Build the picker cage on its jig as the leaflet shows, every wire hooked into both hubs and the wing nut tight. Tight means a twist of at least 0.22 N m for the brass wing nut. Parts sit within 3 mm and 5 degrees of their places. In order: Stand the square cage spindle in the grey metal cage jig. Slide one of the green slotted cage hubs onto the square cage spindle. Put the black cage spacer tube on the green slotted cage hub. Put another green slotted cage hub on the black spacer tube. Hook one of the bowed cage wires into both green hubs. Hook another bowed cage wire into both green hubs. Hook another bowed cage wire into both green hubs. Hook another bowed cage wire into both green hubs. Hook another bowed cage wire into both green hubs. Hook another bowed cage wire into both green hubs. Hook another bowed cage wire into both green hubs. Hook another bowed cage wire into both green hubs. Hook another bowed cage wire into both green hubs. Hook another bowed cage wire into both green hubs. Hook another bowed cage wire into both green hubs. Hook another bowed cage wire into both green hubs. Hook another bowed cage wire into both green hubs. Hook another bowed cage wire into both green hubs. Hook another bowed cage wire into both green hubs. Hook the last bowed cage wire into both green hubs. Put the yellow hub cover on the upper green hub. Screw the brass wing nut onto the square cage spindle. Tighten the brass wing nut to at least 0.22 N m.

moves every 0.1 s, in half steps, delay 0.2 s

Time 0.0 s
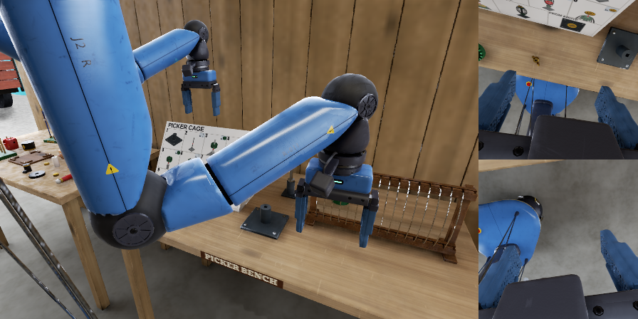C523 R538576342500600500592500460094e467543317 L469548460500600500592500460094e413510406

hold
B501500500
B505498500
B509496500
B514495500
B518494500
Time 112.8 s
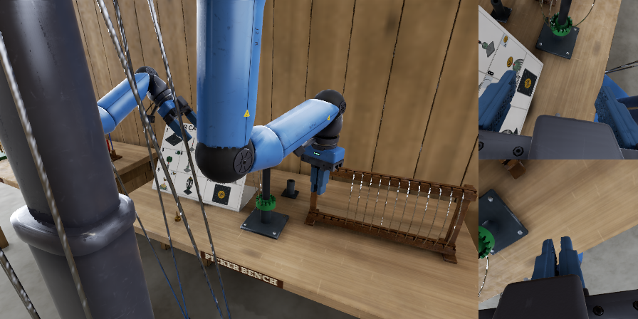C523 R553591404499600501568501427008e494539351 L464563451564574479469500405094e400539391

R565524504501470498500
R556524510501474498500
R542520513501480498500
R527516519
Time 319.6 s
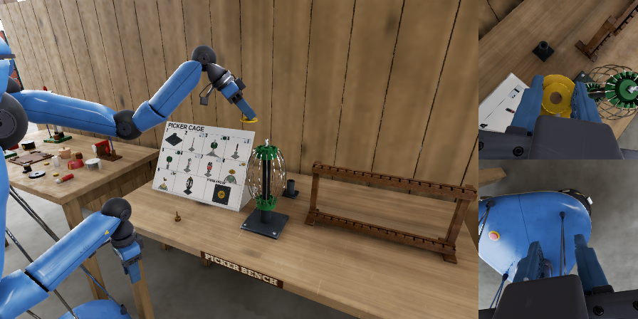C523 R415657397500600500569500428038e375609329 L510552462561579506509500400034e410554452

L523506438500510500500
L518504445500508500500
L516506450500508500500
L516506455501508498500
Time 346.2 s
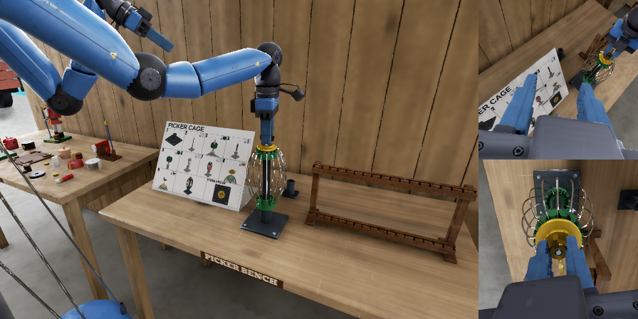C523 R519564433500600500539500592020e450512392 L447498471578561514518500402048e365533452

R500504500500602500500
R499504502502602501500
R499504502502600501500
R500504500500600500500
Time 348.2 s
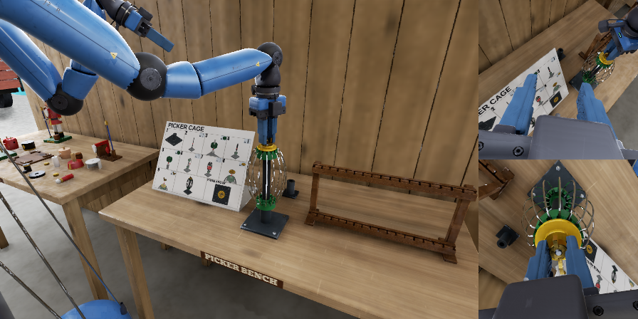C523 R519564433500600500409500458020e450512392 L447498471578561514518500402048e365533452

R500500500500602500500
R500500500500596500500
R500500500500578500500
R500500500500556500500
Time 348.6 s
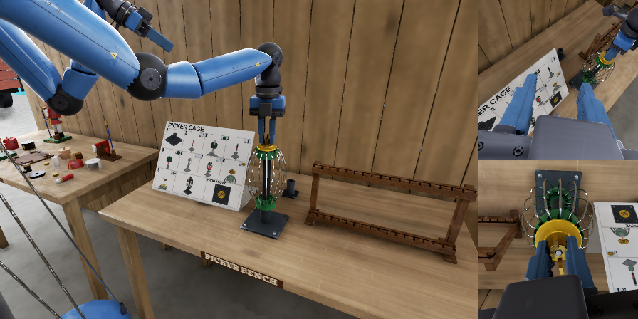C523 R519564433500600500406500534020e450512392 L447498471578561514518500402048e365532452

R500500500500530500500
R500500500500510500500
hold
hold
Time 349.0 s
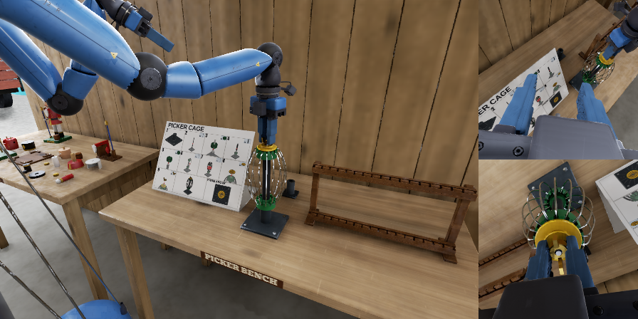C523 R519565433500600500430500571020e450512392 L447498471578561514518500402048e365532452

R500500500500500500534
hold
hold
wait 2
R500500500
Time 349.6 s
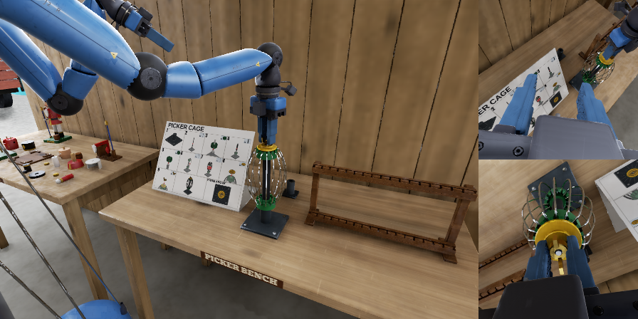C523 R519565433500600500430500572029e451512392 L447498471578561514518500402048e365532452

hold
hold
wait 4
R500500500500488500500
R500500500500468500500
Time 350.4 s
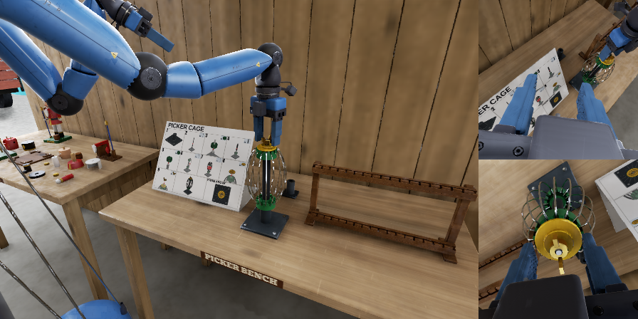C523 R519565433500600500430500572054e451512393 L447498471578561514518500402048e365532452

R498498499500442500500
R498498499500418500500
R498500499500404500500
R500500500500400500500
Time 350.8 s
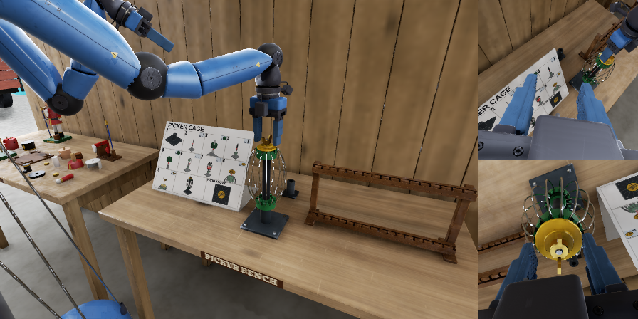C523 R519565433500600500415500552054e451512392 L447498471578561514518500402048e365532452

R500500500500400500500
R500498500502398501500
R500498500500398500500
R501500498500400500500
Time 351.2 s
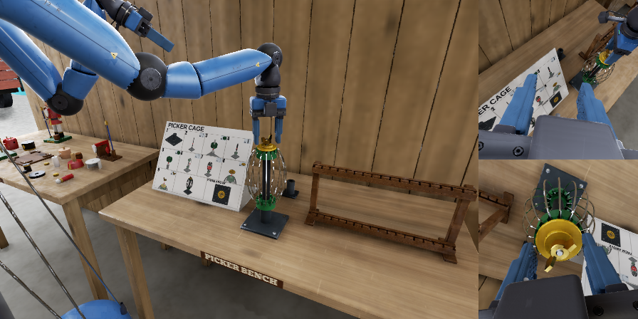C523 R519565433500600500402500479054e450512392 L447498471578561514518500402048e365532452

R498500499500400500500
R498498499500398500500
R498498499500400500500
R500498500500400500500
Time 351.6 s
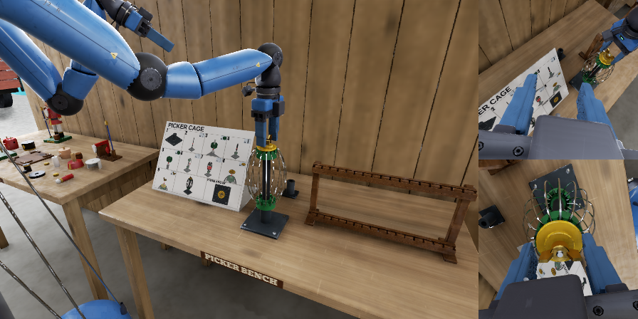C523 R519565433500600500445500416054e450512392 L447498471578561514518500402048e365532452

R500500500500398500500
R499500502500400500500
R500500500500400500500
R500498500500400500500
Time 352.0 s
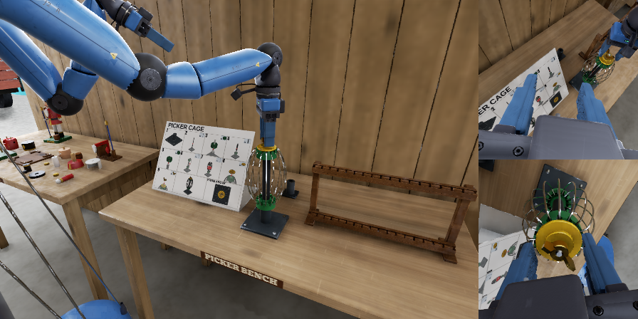C523 R519565433500600500520500402054e450512392 L447498471578561514518500402048e365532452

R500498500500398500500
R500500500500398500500
R500500500501400498500
R498500499501400498500
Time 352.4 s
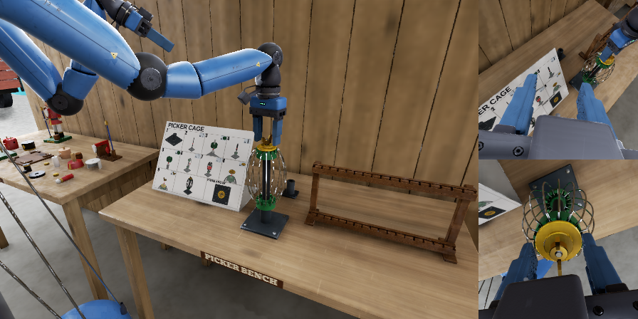C523 R519565433500600500583500445054e451512392 L447498471578561514518500402048e365532452

R498500499500400500500
R500498500498398499500
R500498500498398499500
R500500500500400500500
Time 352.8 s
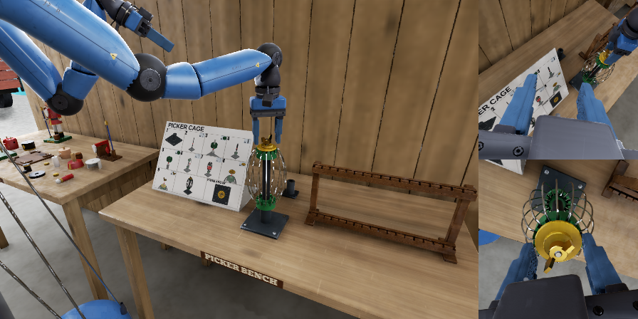C523 R519565433500600501598500519054e450512392 L447498471578561514518500402048e365533452

R500500500500400500500
R500498500500400500500
R500498500500400500500
R498500499500398500500
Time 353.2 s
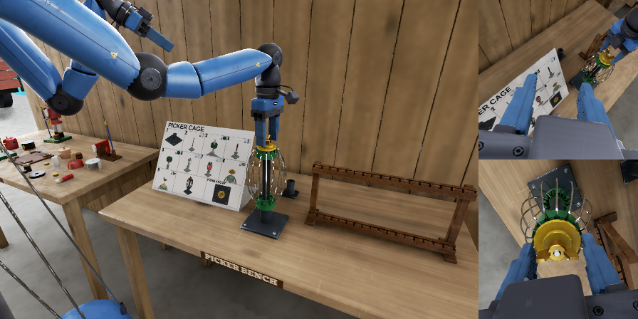C523 R519565433500600500557500582054e450512392 L447498471578561514518500402048e365532452

R498500499500410500500
R500498500500432500500
R500498500500458500500
R498500499500482500500
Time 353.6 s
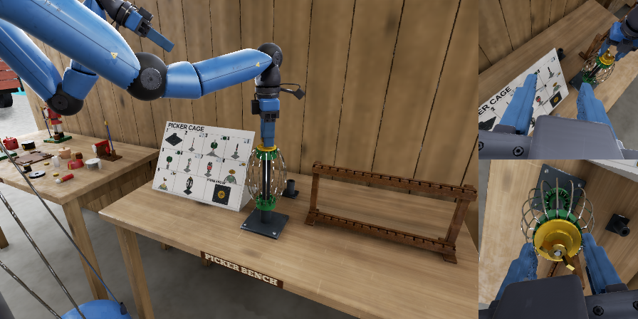C523 R519565433500600500486500599054e450512392 L447498471578561514518500402048e365532452

hold
hold
hold
R500498500500500500495
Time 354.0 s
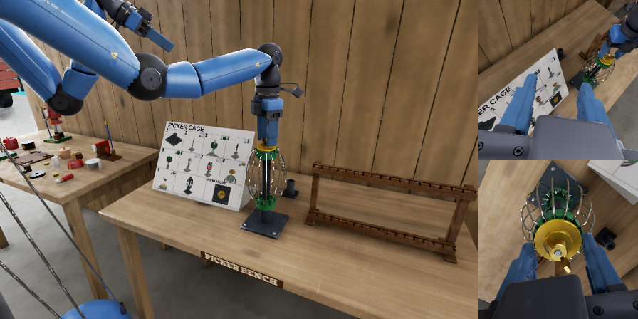C523 R519565433500600500467500594054e450512392 L447498471578561514518500402048e365532452

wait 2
R500500500
R500500500500500500495
hold
R500500500501500498495
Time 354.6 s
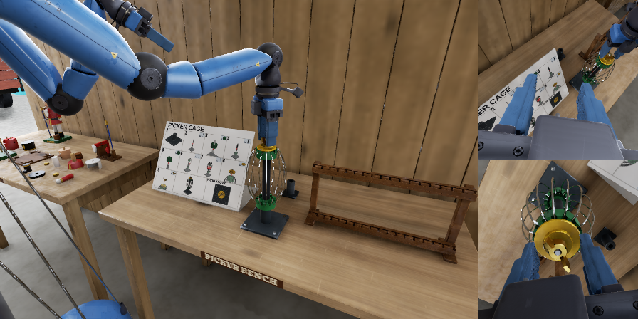C523 R519565433500600500467500594045e450512393 L447498471578561514518500402048e365532452

hold
R498498499500500500495
hold
R500500500500500500495
